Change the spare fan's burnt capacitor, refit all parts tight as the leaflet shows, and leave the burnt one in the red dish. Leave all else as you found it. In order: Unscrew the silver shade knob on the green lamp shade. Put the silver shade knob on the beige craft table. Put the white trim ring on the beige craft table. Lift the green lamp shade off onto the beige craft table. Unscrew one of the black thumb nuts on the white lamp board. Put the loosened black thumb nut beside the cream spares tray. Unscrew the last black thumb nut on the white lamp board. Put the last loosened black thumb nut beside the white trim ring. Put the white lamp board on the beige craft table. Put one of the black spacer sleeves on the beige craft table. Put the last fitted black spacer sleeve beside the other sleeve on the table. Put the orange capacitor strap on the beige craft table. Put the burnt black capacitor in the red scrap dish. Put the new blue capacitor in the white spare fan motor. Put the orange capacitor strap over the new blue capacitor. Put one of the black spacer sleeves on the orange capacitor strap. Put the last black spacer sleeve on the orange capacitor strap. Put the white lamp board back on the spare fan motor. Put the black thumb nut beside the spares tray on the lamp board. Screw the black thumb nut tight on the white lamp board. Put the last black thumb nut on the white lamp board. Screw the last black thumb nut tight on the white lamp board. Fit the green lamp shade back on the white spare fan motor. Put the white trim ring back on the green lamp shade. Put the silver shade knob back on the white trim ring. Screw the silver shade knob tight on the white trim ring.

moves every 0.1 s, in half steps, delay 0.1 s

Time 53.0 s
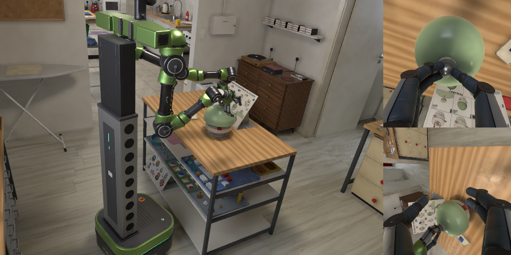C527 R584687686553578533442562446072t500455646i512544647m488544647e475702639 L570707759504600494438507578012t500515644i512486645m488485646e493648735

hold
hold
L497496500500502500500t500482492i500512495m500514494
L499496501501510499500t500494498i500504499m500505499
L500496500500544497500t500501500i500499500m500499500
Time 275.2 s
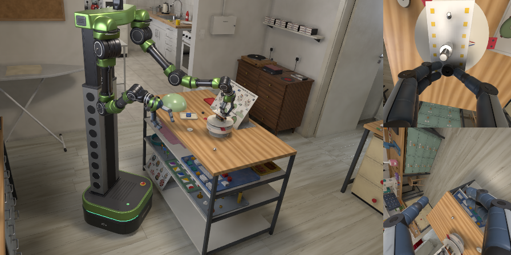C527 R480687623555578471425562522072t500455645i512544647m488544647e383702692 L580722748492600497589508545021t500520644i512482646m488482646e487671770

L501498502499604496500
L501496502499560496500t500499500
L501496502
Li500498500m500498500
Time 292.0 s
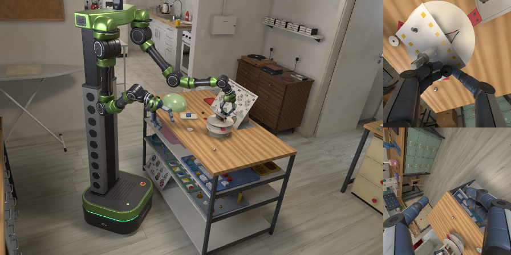C527 R480687623555578471425562522072t500455645i512544647m488544647e383702692 L580722748493600500599507492016t500517645i512484646m488484647e484676774

L497498503500452500500i500507498
L495496503501410502500i500507498
L495496503500376500500t500487494i500508497m500510496
L497496503500360500500t500484494i500509497m500511496
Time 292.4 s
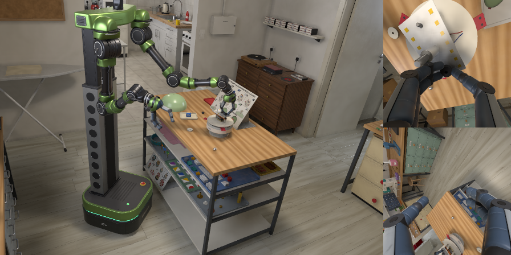C527 R480687623555578471425562522072t500455645i512544647m488544647e383702692 L580722748493600499599507512014t500516645i512486646m488485646e484675773

L497498503502354499500t500482492i500510496m500512495
L495496503502352499500i500511496m500513495
L494496502502352499500
L494496502502358499500t500483493
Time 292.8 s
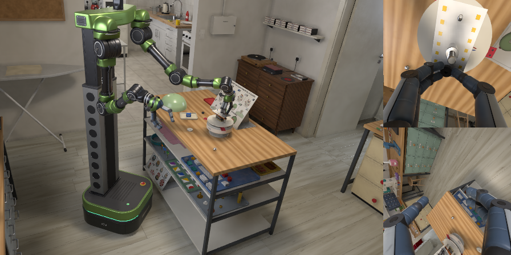C527 R480687623555578471425562522072t500455645i512544647m488544647e383702692 L580722749495600493563509577013t500516644i512486645m488485646e490668768

L494496502504396501500
L497496503504438501500
hold
hold
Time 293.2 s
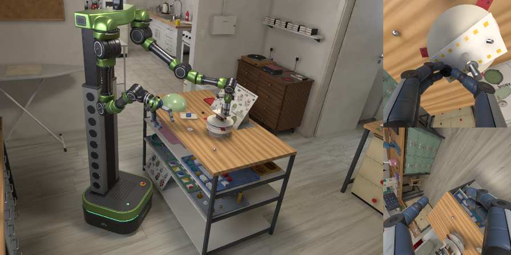C527 R480687623555578471425562522072t500455645i512544647m488544647e383702692 L580722749500600492507508599013t500516644i512486646m488485646e498655765

hold
hold
L498496501500502500500t500488495i500509497m500510497
L498496501500512500500t500496499i500503499m500503499
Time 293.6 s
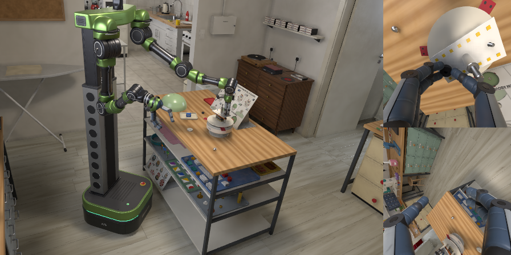C527 R480687623555578471425562522072t500455645i512544647m488544647e383702692 L580722749500600493503507600012t500515644i512486646m488485646e499654764

L498498501499548498500t500501500i500499500m500499500
L500498500498592499500t500502500i500498500m500498500
L500498500499624498500t500503500i500497500m500497500
L498498501500640500500i500497500m500497500
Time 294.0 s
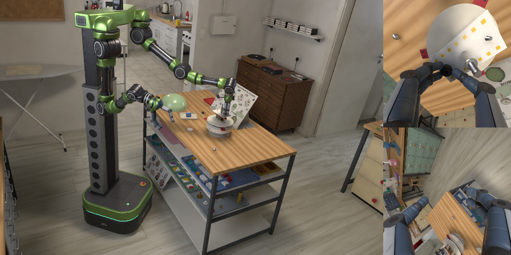C527 R480687623555578471425562522072t500455645i512544647m488544647e383702692 L580722749498600492523508597017t500518645i512484646m488484646e495659765

L498498501501646498500m500497500
L499498502501648498500t500501500
L499498502501648496500t500501499
L501498502501642496500
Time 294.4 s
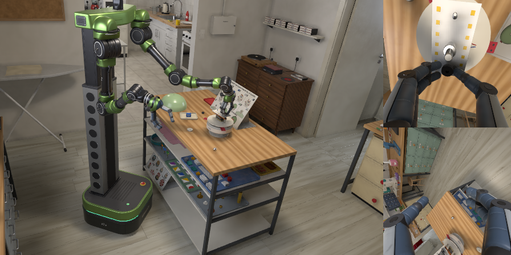C527 R480687623555578471425562522072t500455645i512544647m488544647e383702692 L580722748493600495584509553022t500521645i512481646m488481646e487671770

L501498502501604496500
Lt500499500
L501498502499526498500t500500501i500498500m500499500
Lt500501501m500498500
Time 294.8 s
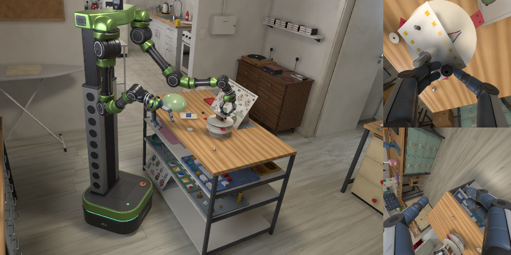C527 R480687623555578471425562522072t500455645i512544647m488544647e383702692 L580722748493600501600507494023t500521644i512481646m488480646e484675774

Li500498500
hold
Lt500501500
Lt500497500i500503500m500504500
L497498503500498500500i500504500
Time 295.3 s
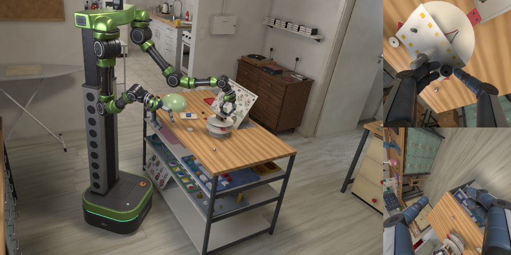C527 R480687623555578471425562522072t500455645i512544647m488544647e383702692 L580722748493600501599507490026t500522645i512479646m488479646e484676774

L497498503500496500500m500504500
Lt500496500i500504500m500505500
L498498501500496500500t500501500i500499500m500501500
L498498501500496500500t500488496i500508497m500509497
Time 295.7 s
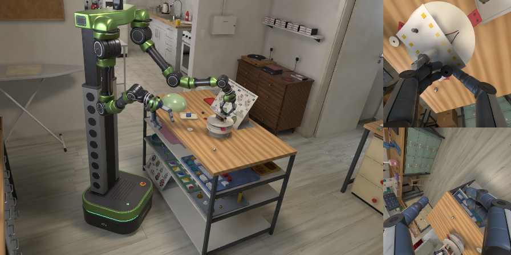C527 R480687623555578471425562522072t500455645i512544647m488544647e383702692 L580722748493600500599507491018t500518645i512484646m488483647e484676774

L498498501500488500500t500479490i500515494m500516493
L497498503500452500500t500485494i500511496m500512495
L497496503500410500500
L495496503500378500500t500485494i500510497m500513495
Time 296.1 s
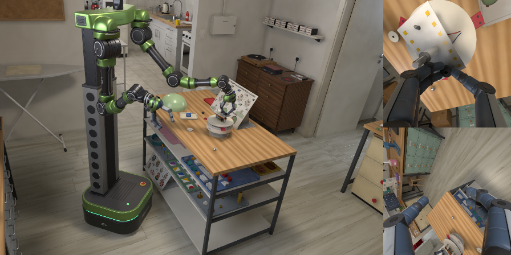C527 R480687623555578471425562522072t500455645i512544647m488544647e383702692 L580722748493600499600507505013t500516644i512486645m488485646e484675774

L495496503500360500500t500483493i500511496m500515495
L494496502502354499500t500481491i500513495m500516494
L496496501502352499500t500479490i500514494m500517493
L496496501502352499500
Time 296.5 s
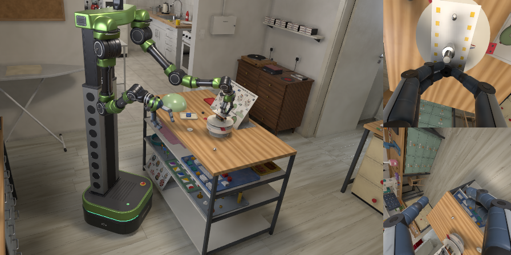C527 R480687623555578471425562522072t500455645i512544647m488544647e383702692 L580722749494600494571509570012t500516644i512487645m488485646e488670769

L497496503502358499500t500480491i500513495
L497496503504396499500t500481491m500516493
L497496503
L497496503502474501500t500482492
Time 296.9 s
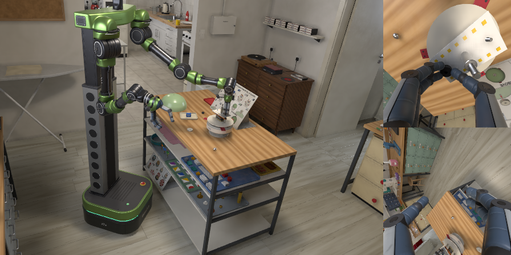C527 R480687623556578471425562522072t500455645i512544647m488544647e383702692 L580722749500600492510508599012t500515644i512487645m488485646e496657765

Li500513495m500515494
L499496502500496500500
hold
hold
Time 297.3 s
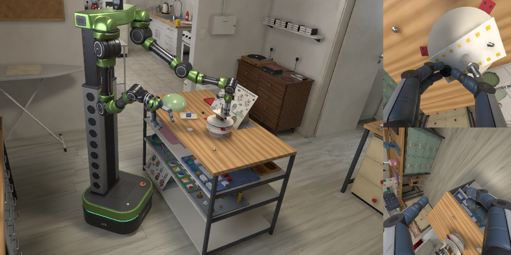C527 R480687622555578471425562522072t500455645i512544647m488544647e383702692 L580722749500600493503507600012t500515644i512487645m488485646e498654765

L498496501500502500500t500487494i500510496m500512495
L499496502500512500500t500495499i500503499m500504499
L500496500500548500500t500501500i500499500m500499500
L500498500500590500500t500502500i500498500m500498500
L500498500499624498500t500503500i500497500m500497500
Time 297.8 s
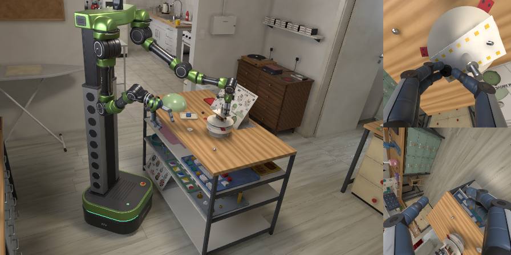C527 R480687622555578471425562522072t500455645i512544647m488544647e383702692 L580722749499600493510507599015t500517644i512485646m488484646e497656765

L500498500499642498500m500497500
L499498502499648498500
L499498502501648498500t500500499
L499498502501648498500
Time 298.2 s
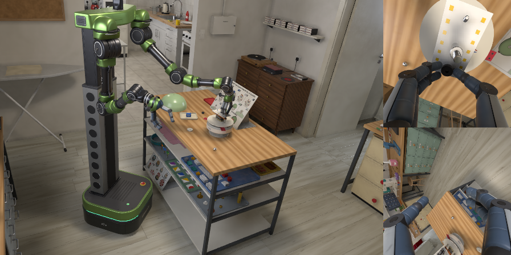C527 R480687623555578471425562522072t500455645i512544647m488544647e383702692 L580722748494600494572509569021t500520644i512483646m488481646e489669768

L501498502501640496500
L501498502499604496500
L501498502499560496500
hold
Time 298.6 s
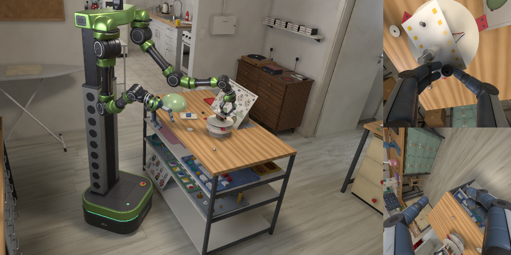C527 R480687623555578471425562522072t500455645i512544647m488544647e383702692 L580722748492600500600508501021t500520644i512483646m488481646e484675773

Lt500501501i500497500m500498500
hold
Lt500502502i500497501
L499498502t500499501i500502501m500504500
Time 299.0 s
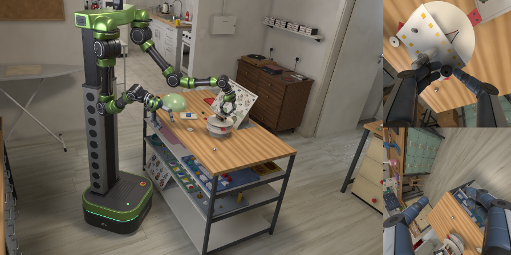C527 R480687623555578471425562522072t500455645i512544647m488544647e383702692 L580722748493600500599507490024t500521644i512480646m488479646e484676774

Lt500497501i500503501
L498498501500498500500t500496500i500504500
L498498501500496500500t500495500i500504500m500504500
Lt500494497i500505498m500505498
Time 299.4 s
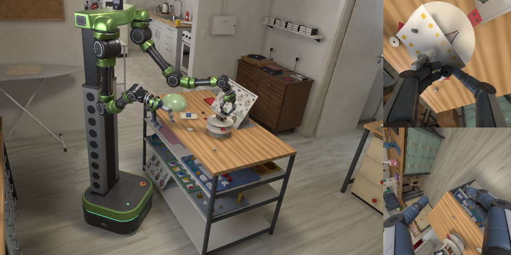C527 R480687623555578471425562522072t500455645i512544647m488544647e383702692 L580722748493600500599507491018t500519645i512483647m488483647e484676774

L498498501500496500500t500488494i500510496m500510496
L498498501500488500500t500487494i500510496m500511496
L497496503500452500500t500487495m500511496
L497496503500410500500t500486494i500510496m500513495
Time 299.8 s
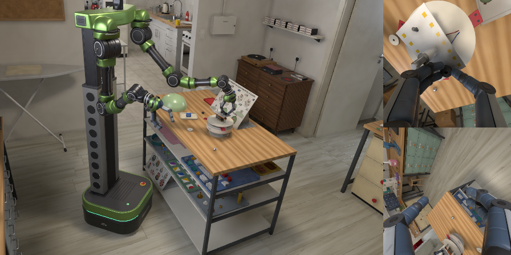C527 R480687623555578471425562522072t500455645i512544647m488544647e383702692 L580722748493600500600507495013t500516644i512486645m488484646e484675774

L497496503500378500500t500485494
L497496503500360500500t500484493i500510496m500513495
L497496503502354499500t500482492i500512495m500515494
L497496503502352499500t500480491i500513495m500517494
